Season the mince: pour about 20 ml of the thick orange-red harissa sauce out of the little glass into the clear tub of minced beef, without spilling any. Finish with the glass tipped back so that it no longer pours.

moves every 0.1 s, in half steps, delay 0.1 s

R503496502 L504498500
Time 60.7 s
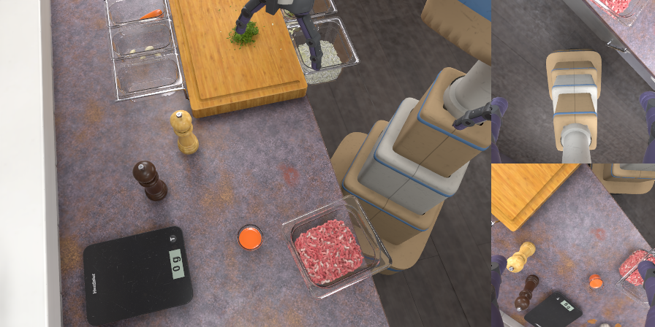C566 R518626361503600501586498449126t500426646i500574647e573540365 L600624308500600499416500554126t500575646i500426647e660538318

R500496500499500502500
R491494492495496504500 L503498502
R475492479492490509500
R456486464486482517500
R439478449480476523500e481512494
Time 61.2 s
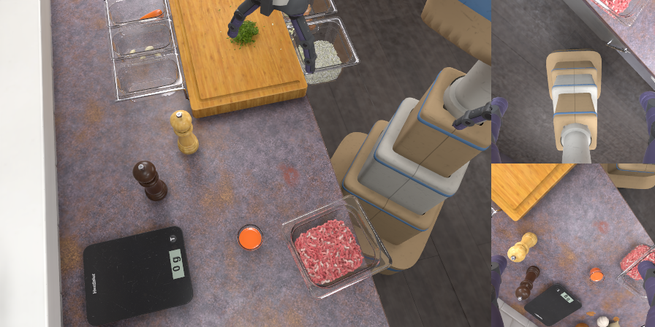C566 R514625358498600497588500453126t500426646i500574647e572540365 L600624308500600499416501554126t500575646i500426647e660538318

R425468434473468531500e475516491
R412456420471460539500e471518490
R405444407470454545500e467522493
R405428396468446553500e463526493
R412414388467440559500e461528492
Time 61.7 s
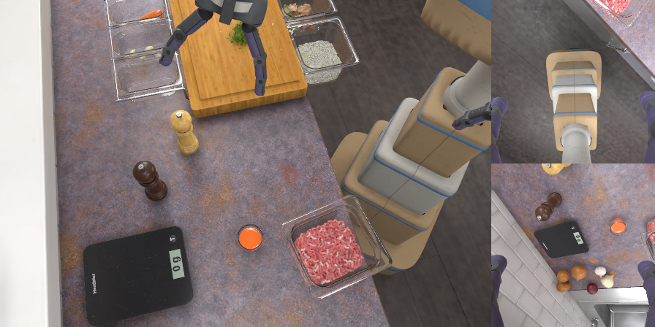C566 R490615337473591469596523483126t500426646i500574647e565544364 L599624308500600499416501554126t500575646i500426647e660538318

R426400380466432568500e459530491
R448394376466426573500e457534492
R475392373468422576500e453538494
R508396376468418576500e452544496
R539406386467416578500e451548498
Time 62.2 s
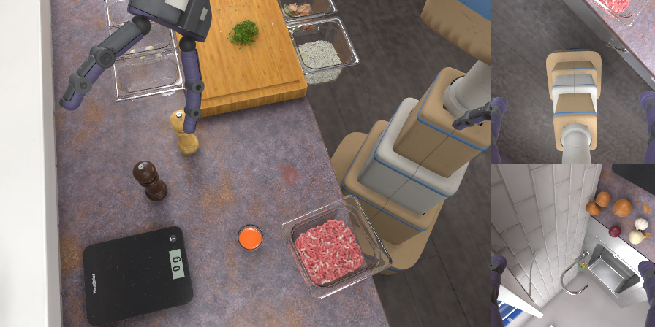C566 R473589303463556426561575525126t500426646i500574647e554551362 L599624308500600499416500554126t500575646i500426647e660538318

R545414415464424576500e451546502
R534416452459438569500e449546508
R522418485456448565500e447542516
R507418508461458577500e450534523
R494416519471466596500e457526524
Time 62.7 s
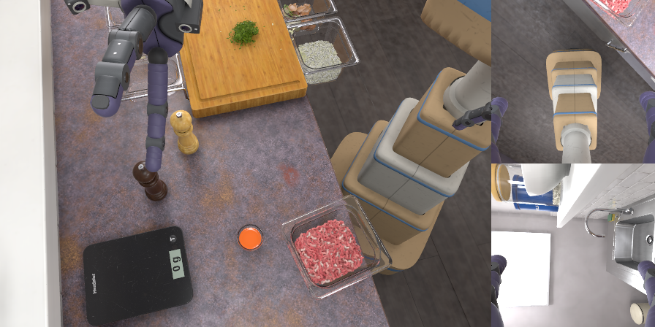C566 R480566287492513401488598514126t500426646i500574647e542562364 L599624308500600499416500554126t500575646i500426647e660538318

R503430520484468606500e465522521
R524458514493466602500e471518518
R543486513500460597500e474518517
R551514515508458587500e476516518
R555538520514456577500e476514518
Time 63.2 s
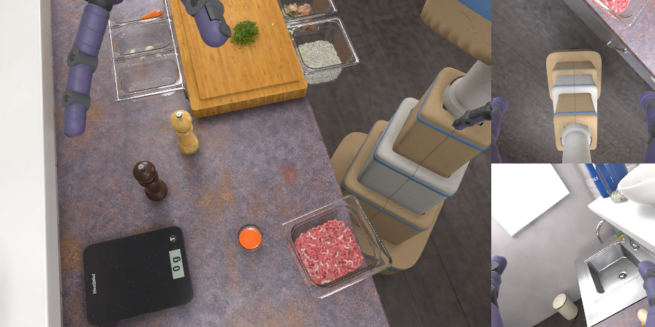C566 R485554290518511402415552490126t500425646i500574647e534566369 L600624308500600499416500554126t500575646i500426647e660538318

R554554526517454567500e478514519
R549566532522456558500e477512517
R539568536523460550500e480510519
R534566538523464541500e482508520
R529558537521470532500
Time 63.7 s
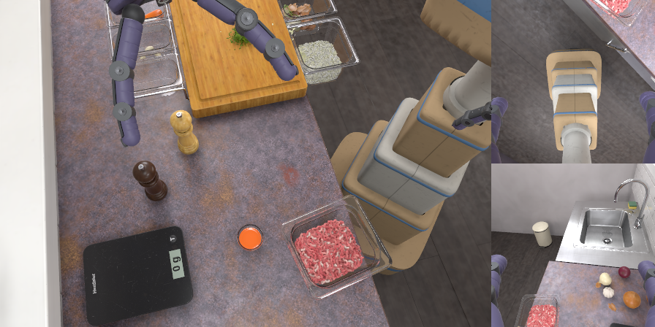C566 R496570296539544419409506460126t500425646i500574647e530569373 L599624308500600499416501554126t500575646i500426647e660538318

R522544533517476523500
R518532524512484516500
R512516519508490509500
R513506510
hold
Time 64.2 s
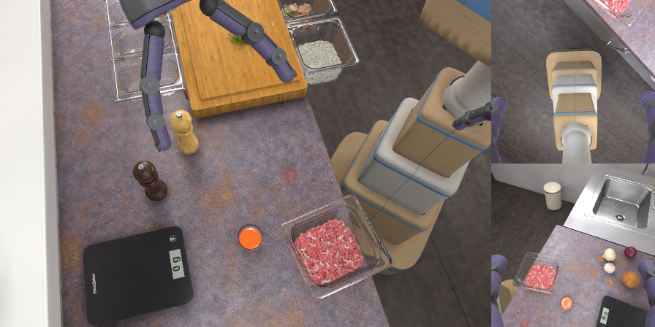C566 R499580302542560432416497446126t500425646i500574647e529570374 L599624308500600499416500554126t500575646i500426647e660538318

hold
hold
hold
hold
R509502505 L504500500
R509510505e500518496 L504508500e495516497
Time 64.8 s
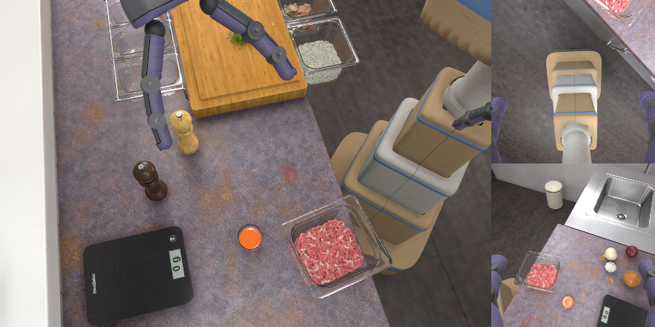C566 R499580302543560432416498445126t500426646i500574647e528569375 L599624308500600499416501554126t500575646i500426647e660538318

R510522503e500530496 L504520500e495530497
R511534504e501540498 L503532502e495542497
R509542505e503552490 L503542502e495548497
R509552505e507562479 L505552503e492550493
R510550503e507558483 L505548503e492550493
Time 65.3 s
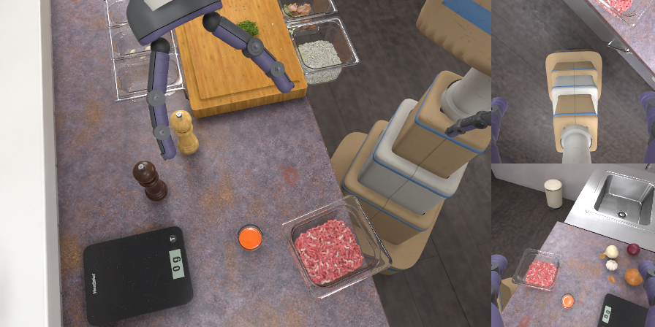C566 R499587302542560432416498446126t500425646i500574647e529578373 L599631308500600499416500554126t500575646i500426647e660545317

R510542503e502544497 L504540500e495546497
R509538505e498540503 L504538500e496546500
R509536505e496538507 L503536502e496546500
R509538505e497540505 L503538502e494548499
R507540504e499540502 L503540502e495548497
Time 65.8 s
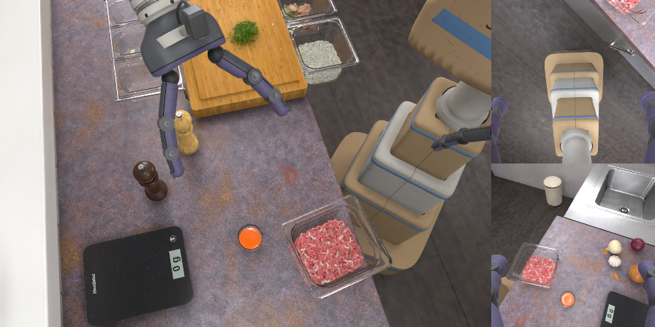C566 R499599302542560432416498446126t500426646i500574647e530591370 L600643308500600499416500554126t500575646i500426647e660556316

R508538502e498540503 L504538500e497546498
R508540502e496540502 L504538500e496546500
R507540504e497542501 L504538500e494546499
R507540504e498542499 L503540502e495546497
R507536504e497540501 L503538502e495544497
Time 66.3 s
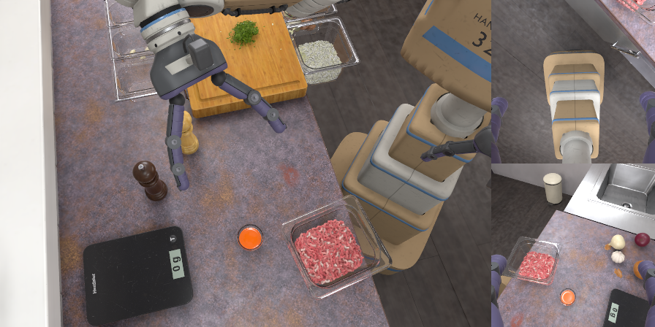C566 R499610302542560432416498446126t500426646i500574647e530602369 L600654308500600499416501554126t500575646i500426647e660567315

R507534504e496536502 L503534502e496542500
R509534505e496536502 L504534500e496542500
R509536505e497538501 L504536500e497544498
R508536502e496538502 L504536500e495546497
R508530502e495530509 L503528502e496544500
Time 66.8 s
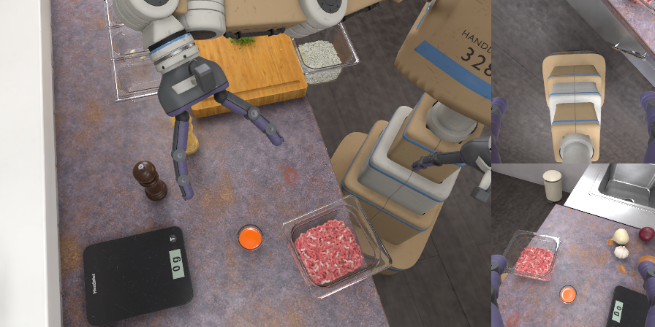C566 R499621302542560432416498446126t500426646i500574647e531613368 L600665308500600499416500554126t500575646i500426647e660578315

R507516504e494516510 L503518502e497532501
Re495506509 Le497516501
R507498504
hold
hold
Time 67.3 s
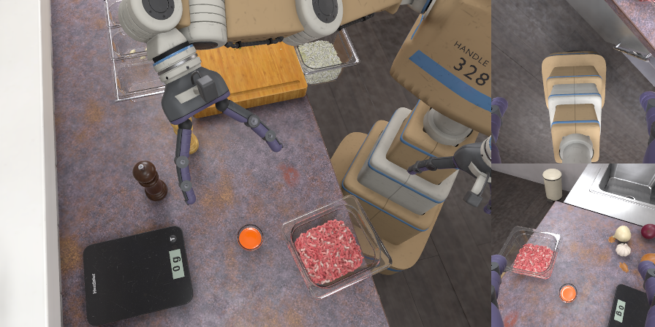C566 R500625302542560432416498446126t500426646i500574647e530617369 L600669308500600499416500554126t500575646i500426647e660584315

hold
R508518502t500501501i500498501e503498499
R508538502t500505502i500492503e504498498
R508562502t500504500i500496500e501506498
R510578503t500510499i500491499e497514498
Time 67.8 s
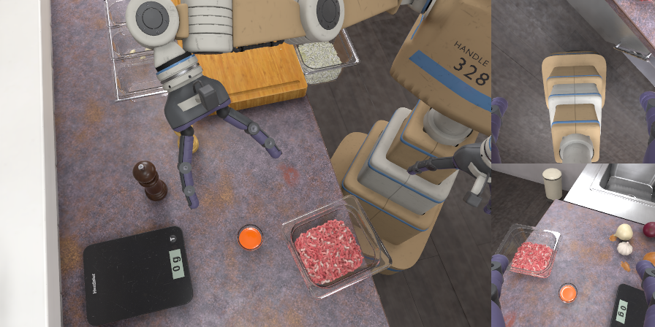C566 R500630302543560432416498446125t500428647i500570648e531617368 L600669308500600499416501554126t500575646i500426647e660584315

R510586503t500501500i500498500e494520499
R510588503500500500500t500501499i500500499e495520502
R510586503t500507499i500497499e488518505
R512588502502500501500t500510499i500491499e492524502
R512590502t500510499i500490499
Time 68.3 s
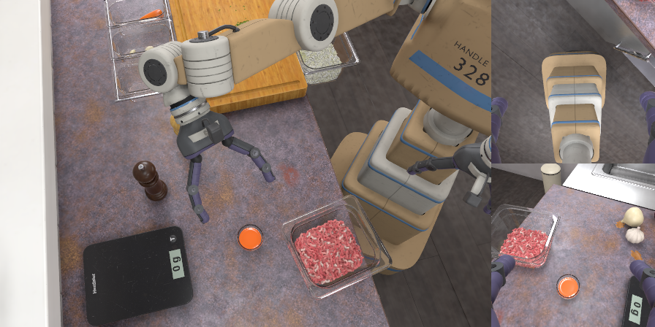C566 R500654302543559431416498446111t500437646i500564647e529621369 L600669308500600499416501554126t500575646i500426647e660584315

R510588503t500500501i500498500
R510590503t500504501i500491501
R509588500t500504500i500495500
R514588496t500509499i500490499
R517584491t500508499i500497499
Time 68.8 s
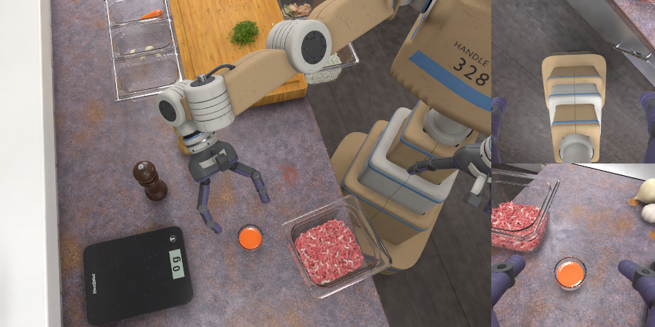C566 R501679301543560432416498446090t500445647i500552647e529635367 L600669308500600499416501554126t500575646i500426647e660584315

R520578486i500496500
R520572481t500499500i500495500
R517560482t500499500i500497500
R514552487499502502500t500501500i500497500
R512542491t500504500
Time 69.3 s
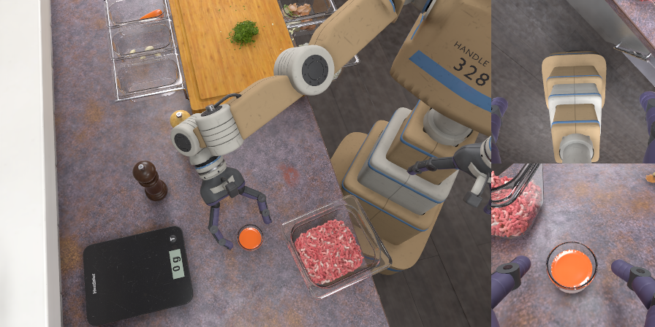C566 R505699297543560432416498446080t500450646i500546646e533648364 L600669308500600499416500554126t500575646i500426647e660584315

R510530494t500502500i500496500
R506514497t500507500i500488499
R506504501t500502500i500495500
Ri500503500
Rt500504500i500495500
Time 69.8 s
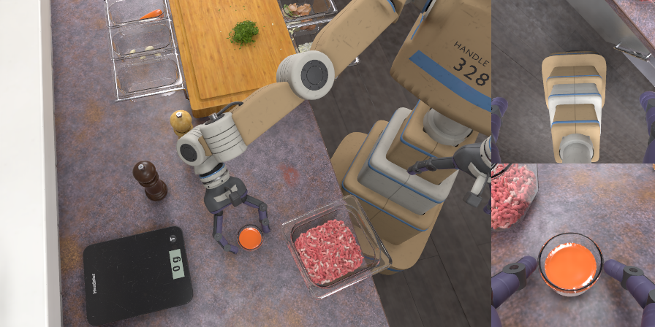C566 R506705295542560432416498446066t500456646i500538646e534652364 L600669308500600499416501554126t500575646i500426647e660584315

Ri500495500
Rt500505500i500495500
Rt500505500i500495500
Rt500505500i500495500
Rt500505500
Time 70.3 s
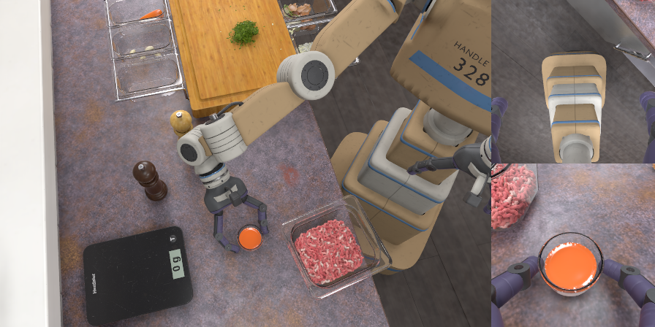C566 R506705295542560432416498446056t500462646i500535646e534652364 L600669308500600499416501554126t500575646i500426647e660584315

Rt500505500i500495500
Rt500505500i500495500
Rt500499500i500499500
Rt500506499i500491498
Rt500512497i500482495
Rt500518495i500475492
R505492503t500517496
R505480503t500517496i500475493
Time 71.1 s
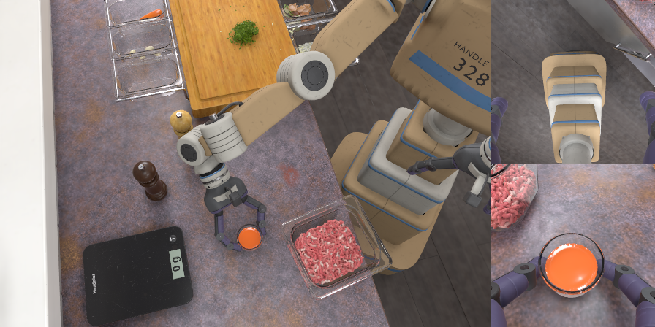C566 R506705295542560432416498446045t500467645i500529646e534652364 L600669308500600499416501554126t500575646i500426647e660584315

R506466506
R504452509
R500444512i500475492
R498452515t500518496i500475492
R501466514
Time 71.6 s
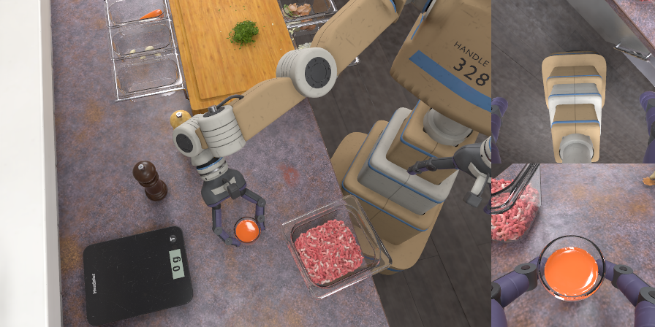C566 R505695296542560431416497447043t500468645i500528646e534648363 L600669308500600499416501554126t500575646i500426647e660584315

R501480510
hold
R507494504
hold
hold
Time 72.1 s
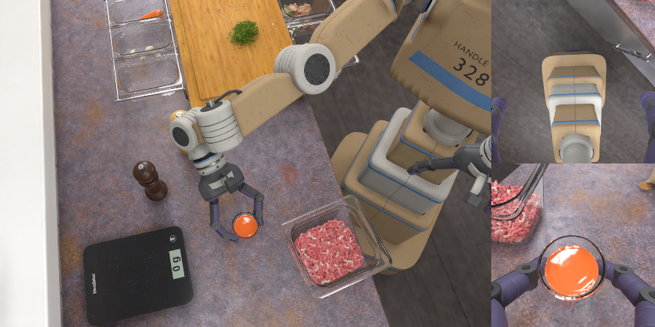C566 R504692297542560432416498446043t500468646i500528646e533646363 L600669308500600499416501554126t500575646i500426647e660584315

hold
hold
R505478503
R505456503
R510430503500498500500
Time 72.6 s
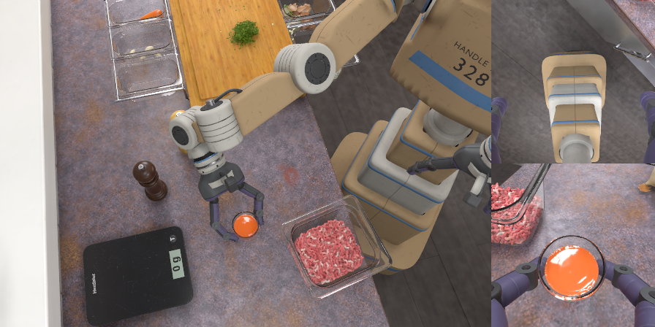C566 R504690297542560431416498446043t500468646i500528646e533646363 L600669308500600499416501554126t500575646i500426647e660584315

R517416503500494500500
R531410499500484500500
R549418495500474500500
R562442492500466500500
R571466488500462500500
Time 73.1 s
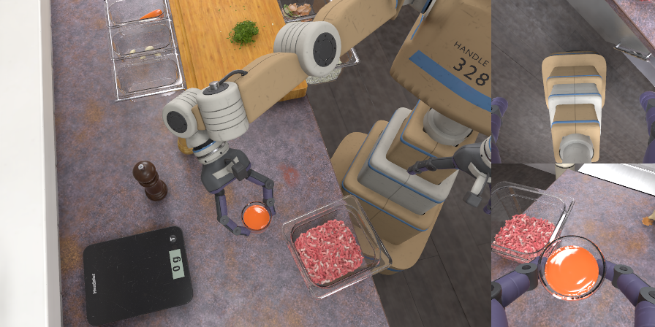C566 R511670296551560438424497435043t500468646i500528646e532632363 L600669308500600499416501554126t500575646i500426647e660584315

R574484487500460500500
R576490488500458500500
R576494488498460499500
R573502488498462499500
R569524491500464500500
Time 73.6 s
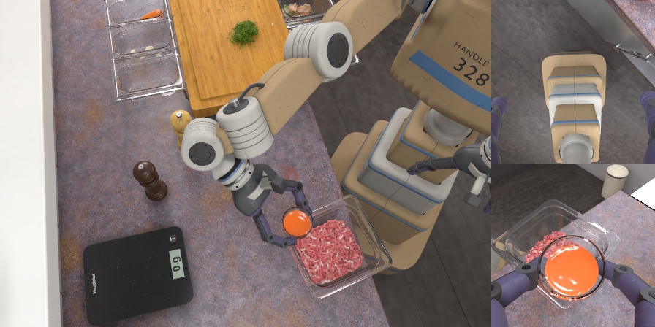C566 R529667292570560461452498412043t500468646i500528646e536629360 L600669308500600499416501554126t500575646i500426647e660584315

R561544493502468505500e516556484 Le496502500
R539538497505480516500e531546478
R520522502509492526500e539518472
R511508504508498530500e539490476
R510502506508500534500e536474477
